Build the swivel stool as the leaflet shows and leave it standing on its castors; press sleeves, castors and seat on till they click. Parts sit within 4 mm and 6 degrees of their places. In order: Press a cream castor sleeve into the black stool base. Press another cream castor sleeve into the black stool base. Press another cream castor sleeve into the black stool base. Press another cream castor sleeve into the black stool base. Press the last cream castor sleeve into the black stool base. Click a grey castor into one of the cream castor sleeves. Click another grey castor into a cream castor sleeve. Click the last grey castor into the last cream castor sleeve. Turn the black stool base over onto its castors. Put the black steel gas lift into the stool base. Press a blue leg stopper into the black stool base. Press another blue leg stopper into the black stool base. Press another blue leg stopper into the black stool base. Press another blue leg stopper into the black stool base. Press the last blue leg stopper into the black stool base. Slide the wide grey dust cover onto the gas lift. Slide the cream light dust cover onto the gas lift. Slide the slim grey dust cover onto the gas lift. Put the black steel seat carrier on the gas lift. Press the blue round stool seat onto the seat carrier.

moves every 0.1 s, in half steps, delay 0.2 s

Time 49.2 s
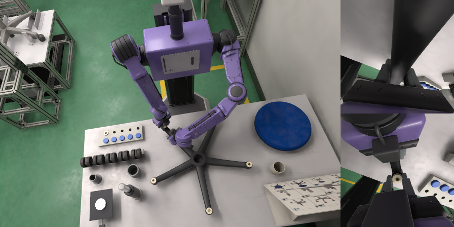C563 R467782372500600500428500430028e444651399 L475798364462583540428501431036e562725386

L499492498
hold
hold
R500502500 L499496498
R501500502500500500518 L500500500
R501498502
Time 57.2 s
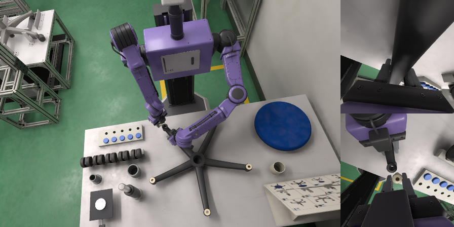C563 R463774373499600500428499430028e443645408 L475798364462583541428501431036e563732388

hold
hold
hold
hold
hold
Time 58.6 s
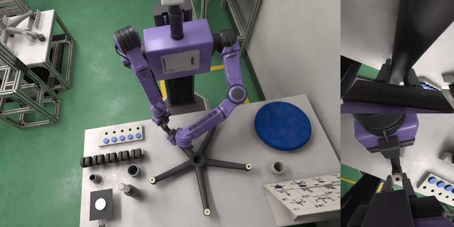C563 R467777373500600500428500430028e447647406 L475798364462583541428501431036e563732388

R500514500
R500514500
R500516500
R500516500
R500516500
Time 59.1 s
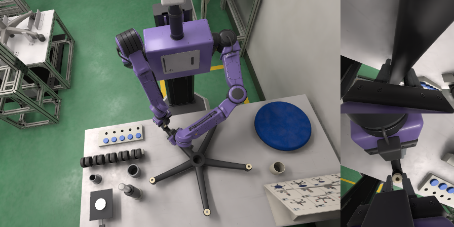C563 R467780373500600500428500430028e449649404 L475798364462583541428501431036e563732388

R500512500 L500498500
R500508500 L500496500
R500504500 L500494500
L500492500
R500504500
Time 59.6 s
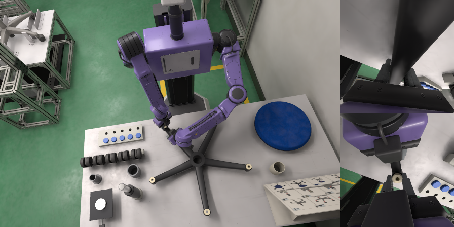C563 R467782373500600500428500431028e450651402 L475798364462583541428501431036e563732388

hold
R500504500500500500500
hold
hold
R500500500 L499496498
R500498500500500500518 L500500500
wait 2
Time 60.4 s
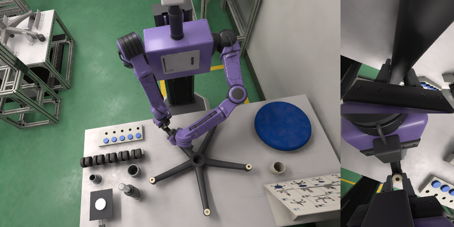C563 R467783373500600500428500431028e450651401 L475798364462583541428501431036e563732388

L500502500
R500494500500500500515
R497476499500502500500
R491452493500506500500
R469430475500516500500
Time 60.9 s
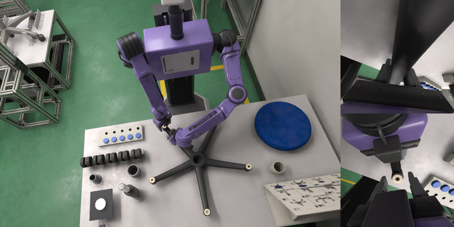C563 R467782373500600500428500431061e449650402 L475798364462583541428501431036e563732388

R445418454500528500500
R422426433500538500500
R407442421500542500500
R397466412501542502500
R392486410501542502500
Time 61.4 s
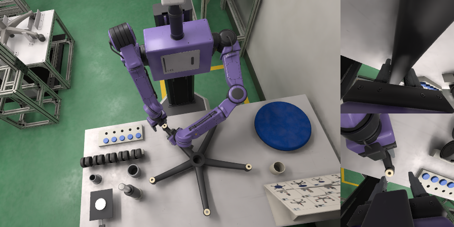C563 R460769367501600500420500440061e441644409 L475798364462583541428501431036e563732388

R393504412501540502500
R399518416501540502500
R410534424501538502500
R423544435499536503500
R439544450499530503500
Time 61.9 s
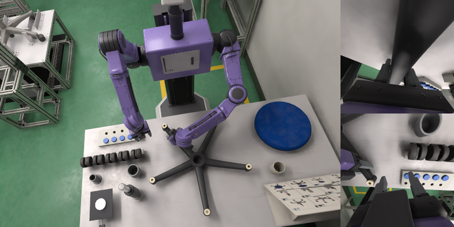C563 R439766349501600501406501466061e431647403 L475798364462583541428501431036e563732388

R456536463498522501500
R475522477498514501500
hold
hold
hold
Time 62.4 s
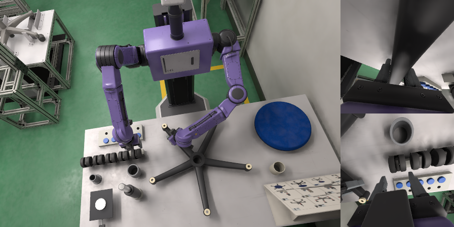C563 R427774338500600501401501486061e428655393 L475798364462583541428501431036e563732388

hold
hold
hold
R501514497504500500500
R500528496507500502500
R500540496
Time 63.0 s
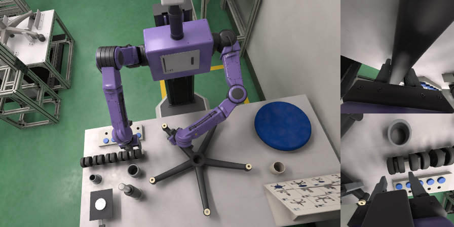C563 R426774338500600500401500487061e428655392 L475798364462583541428501431036e563732388

R499540496504500500500
R500538500
R500532500
R500522500
hold
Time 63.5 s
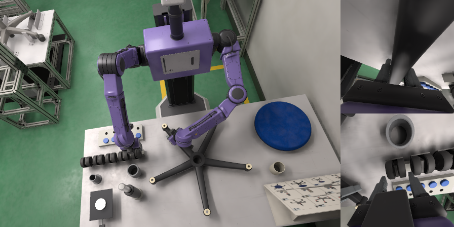C563 R426781337499600504401500487061e428660387 L475798364462583541428501431036e563732388

hold
hold
R501500502500500500460
R501500502500500500460
R500500500500500500460
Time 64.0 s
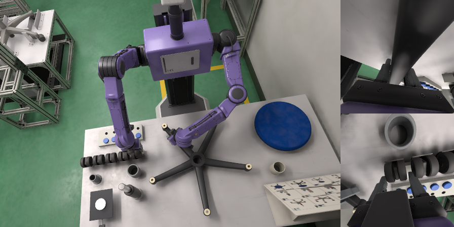C563 R426784337500600504401500487061e428662386 L475798364462583541428501431036e563732388

R500500500500500500490
R500500500500500500490
R500500500500500500490
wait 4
R502478499
R502456499
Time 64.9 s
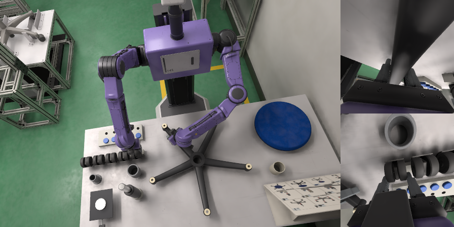C563 R426784337500600504401500487050e428662386 L475798364462583541428501431036e563732388

R504426505
R510412516500498500500
R520406537500490500500
R534412562500478500500
R545436582499466498500
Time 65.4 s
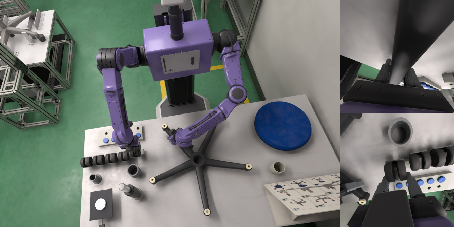C563 R427772338500600504401500486050e429656391 L475798364462583541428501431036e563732388

R552460594499456498500
R556482599499452498500
R556488601499450498500
R558490600497450499500
R561490597497450499500
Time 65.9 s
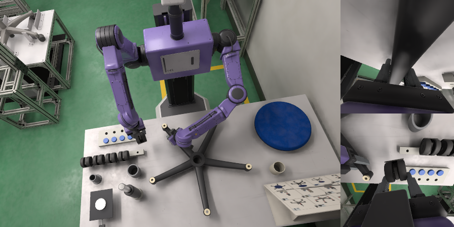C563 R436762355500600502408500462050e430645408 L475798364462583541428501431036e563732388

R574494586497454499500e483484547
R589496569499460498500e479494523
R602500539499472498500e496502495
R604504515e526508478
R593506498
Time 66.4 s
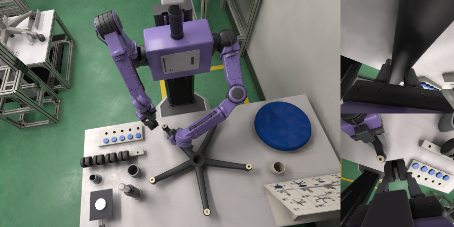C563 R451760373499600500425500434050e429640420 L475798364462583541428501431036e563732388

R574506492501498497500
R547502493
hold
hold
hold
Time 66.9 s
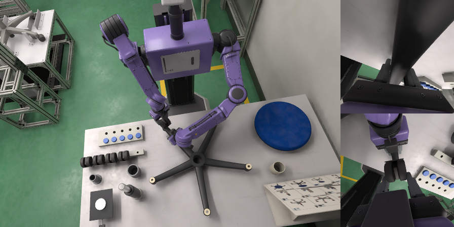C563 R466761373500600500428500431050e434641416 L475798364462583541428501431036e563732388

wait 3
R500500500
hold
hold
R500502500
R500506500
R498510501
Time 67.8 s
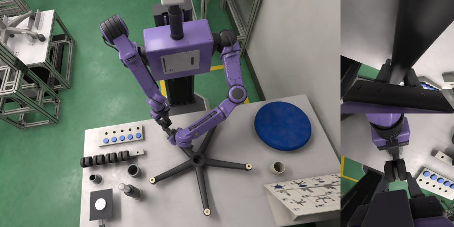C563 R467761373500600500428501431050e435641415 L475798364462583541428501431036e563732388

R498514501
R498514501
R501514502
R500514500
R500514500
